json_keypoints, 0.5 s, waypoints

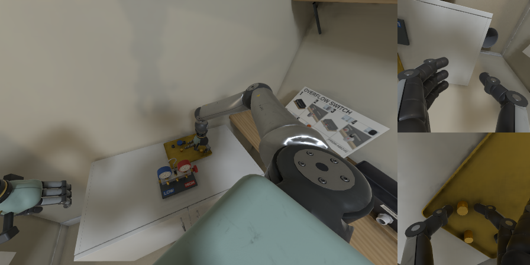R 523 -413 25, 0 0 -100, 85 53 0, 33, tips 0 -26 145, 23 103 129, 0 24 146, -23 101 130. L 501 211 319, 19 -4 -98, 19 98 0, 52, tips 0 36 145, 23 -34 147, 0 -34 147, -23 -34 147. Base. Head -40 46. Camera 117 -53 759, 53 -45 -72, -64 -77 0
{"right": {"points": [523.6, -413.1, 144.8, 500.7, -427.1, 24.9, 545.9, -399.2, 24.8], "thumb": [0.0, -26.5, 144.7], "index": [23.0, 102.8, 129.1], "middle": [0.0, 24.3, 146.1], "ring": [-23.0, 101.3, 130.4]}, "left": {"points": [478.6, 215.4, 436.3, 508.0, 246.3, 318.6, 494.0, 175.6, 318.5], "thumb": [0.0, 35.9, 144.8], "index": [23.0, -33.6, 147.0], "middle": [0.0, -33.9, 146.6], "ring": [-23.0, -33.8, 146.6]}, "base": [0.0, 0.0, 0.000], "head": [-0.695, 0.798]}

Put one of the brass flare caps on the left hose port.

{"right": {"points": [522.8, -414.3, 143.7, 503.6, -426.0, 23.8, 541.3, -402.8, 23.7], "thumb": [0.0, -20.5, 144.7], "index": [23.0, 102.7, 129.2], "middle": [0.0, 18.3, 146.1], "ring": [-23.0, 102.9, 129.7]}, "left": {"points": [478.6, 215.3, 436.3, 508.0, 246.3, 318.5, 494.0, 175.5, 318.5], "thumb": [0.0, 35.5, 145.1], "index": [23.0, -33.8, 147.0], "middle": [0.0, -34.3, 146.4]}, "head": [-0.693, 0.798]}
